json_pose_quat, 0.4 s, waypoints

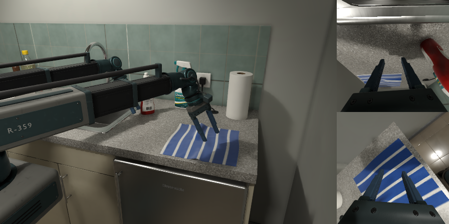R 632 -568 982, 2 -44 -90, -73 60 -31, 52. L 776 -175 982, 2 -44 -90, 100 7 -1, 48. Camera -204 -693 1415, 87 31 -38, 33 -94 0
{"right": {"position": [0.632, -0.568, 0.982], "rotation": [0.082, 0.393, -0.892, 0.208], "gripper": 0.052}, "left": {"position": [0.776, -0.175, 0.982], "rotation": [0.160, 0.663, 0.714, -0.157], "gripper": 0.048}}

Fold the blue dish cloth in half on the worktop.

{"right": {"position": [0.716, -0.594, 1.004], "rotation": [0.156, 0.515, -0.799, 0.268], "gripper": 0.046}, "left": {"position": [0.786, -0.269, 1.004], "rotation": [0.223, 0.652, 0.692, -0.217], "gripper": 0.044}}
